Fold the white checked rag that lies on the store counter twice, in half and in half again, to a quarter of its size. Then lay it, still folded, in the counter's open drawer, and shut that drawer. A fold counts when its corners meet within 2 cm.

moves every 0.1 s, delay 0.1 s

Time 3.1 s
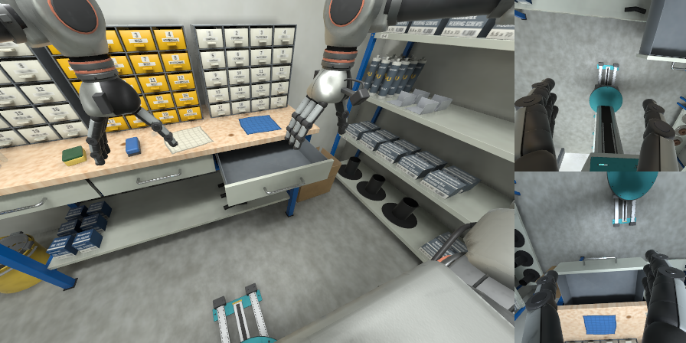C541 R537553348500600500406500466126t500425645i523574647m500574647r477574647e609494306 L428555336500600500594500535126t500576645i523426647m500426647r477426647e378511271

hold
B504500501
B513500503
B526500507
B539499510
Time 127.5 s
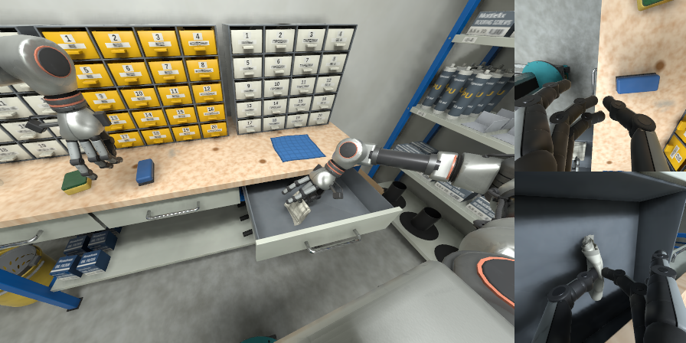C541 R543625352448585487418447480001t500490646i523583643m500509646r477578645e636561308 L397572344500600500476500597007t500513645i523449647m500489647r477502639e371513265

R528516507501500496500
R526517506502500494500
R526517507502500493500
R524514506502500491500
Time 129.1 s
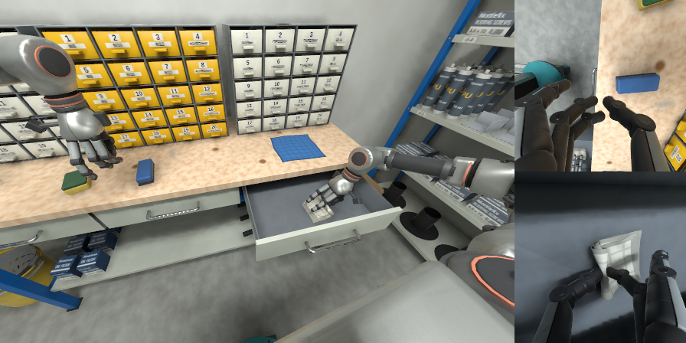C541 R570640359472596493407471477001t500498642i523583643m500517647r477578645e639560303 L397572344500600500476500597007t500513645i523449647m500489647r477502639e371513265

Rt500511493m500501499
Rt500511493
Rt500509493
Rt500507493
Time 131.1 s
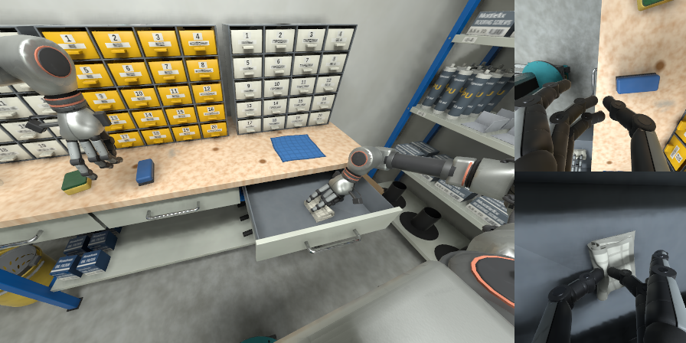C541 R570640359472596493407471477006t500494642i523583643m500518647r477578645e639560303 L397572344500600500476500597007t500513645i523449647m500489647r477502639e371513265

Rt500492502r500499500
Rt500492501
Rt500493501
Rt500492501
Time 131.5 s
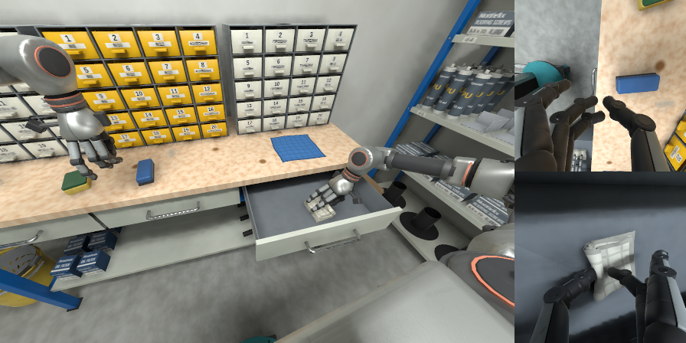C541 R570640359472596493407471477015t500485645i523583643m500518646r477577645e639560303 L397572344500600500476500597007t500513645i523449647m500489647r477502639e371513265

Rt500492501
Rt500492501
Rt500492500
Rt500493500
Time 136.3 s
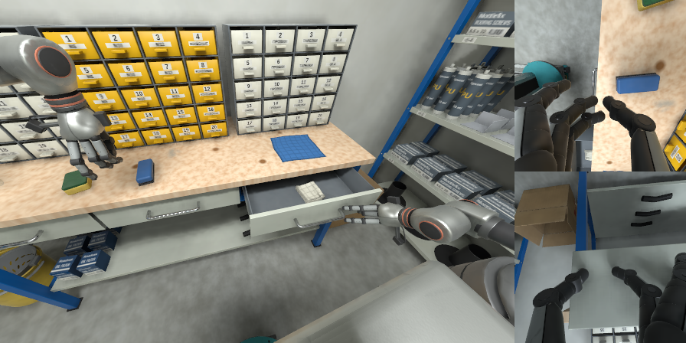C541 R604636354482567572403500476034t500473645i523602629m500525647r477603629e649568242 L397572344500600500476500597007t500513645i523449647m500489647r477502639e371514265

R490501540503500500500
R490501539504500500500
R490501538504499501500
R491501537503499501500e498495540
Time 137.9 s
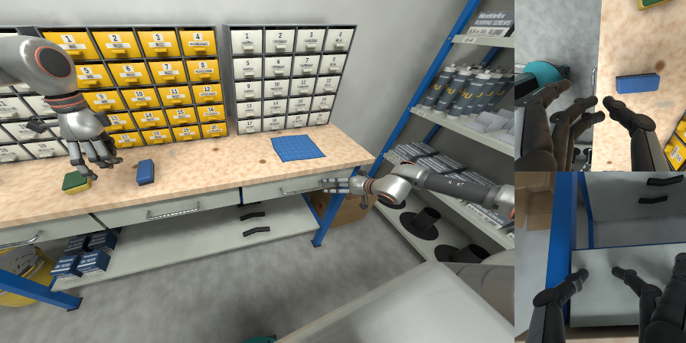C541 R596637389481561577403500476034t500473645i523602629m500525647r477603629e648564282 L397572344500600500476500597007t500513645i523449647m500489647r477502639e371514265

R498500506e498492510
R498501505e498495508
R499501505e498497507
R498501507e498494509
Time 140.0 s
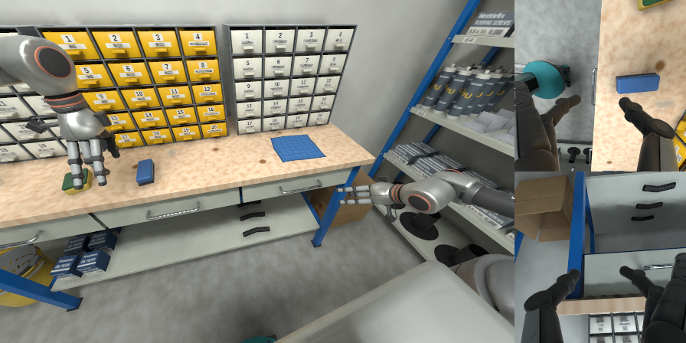C541 R601627365482570570403500475059t500460645i523602629m500537646r477603629e651560257 L397572344500600500476500597058t500538645i523398630m500463647r477399630e371514265

hold
hold
hold
R501500499
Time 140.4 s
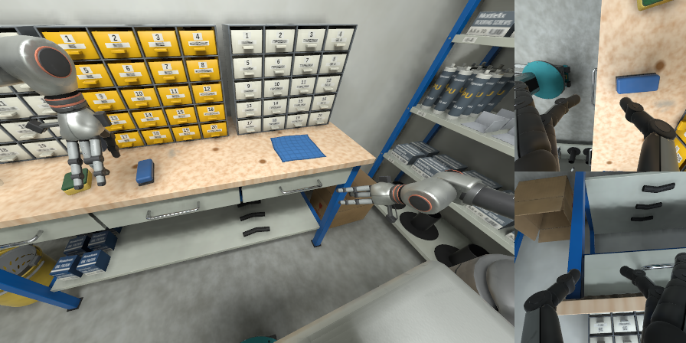C541 R601627365482570569403500475059t500460645i523602629m500538646r477603629e651560257 L397572344500600500476500597060t500539645i523398630m500462647r477398629e371514265

hold
hold
hold
hold
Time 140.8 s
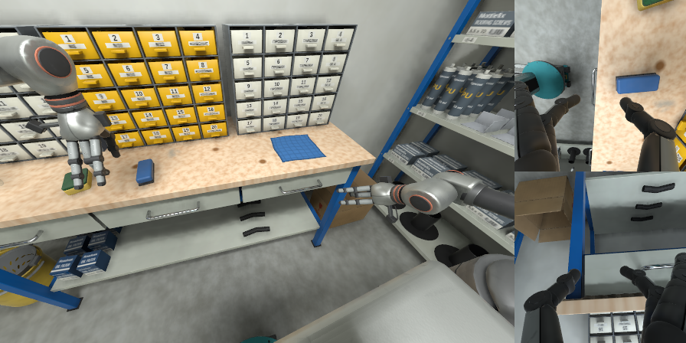C541 R602627365482570569403500475059t500460645i523602629m500538646r477603629e651560256 L397572344500600500476500597060t500539645i523398630m500462647r477398629e371514265

hold
hold
hold
hold
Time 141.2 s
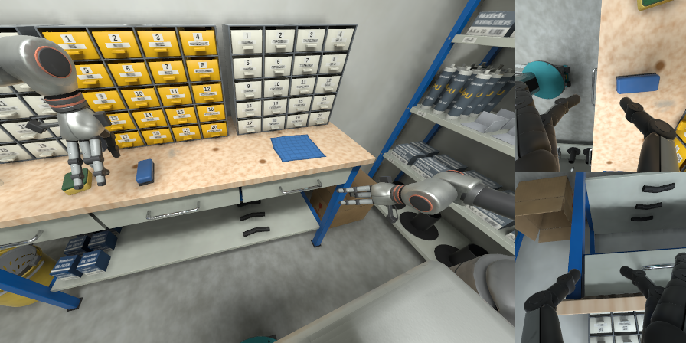C541 R602627365482570569403500475059t500460645i523602629m500538646r477603629e651560256 L397572344500600500476500597060t500539645i523398630m500462647r477398629e371514265

hold
hold
hold
hold
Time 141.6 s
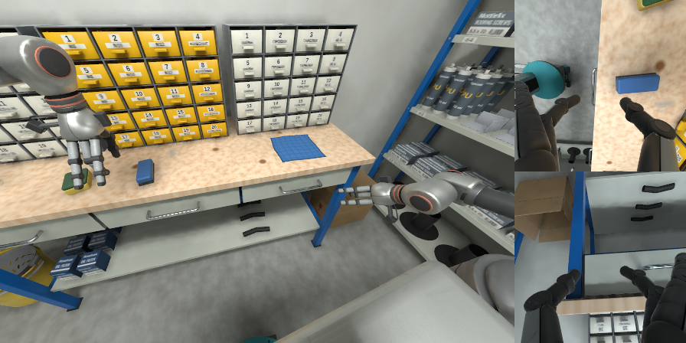C541 R602627365482570569403500475059t500460645i523602629m500538646r477603629e651560256 L397572344500600500476500597060t500539645i523398630m500462647r477398629e371514265

done
